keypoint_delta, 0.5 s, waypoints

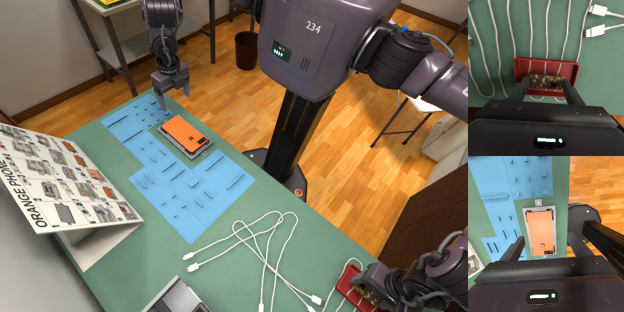R -168 575 607, 0 100 0, 67 0 74, 89. L 389 684 46, 0 100 0, -73 0 69, 69. Base. Camera 719, 5 83 55, 100 -6 0

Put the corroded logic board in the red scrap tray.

R500500500501500500501500500 L501521500505500493492500506 B500500500
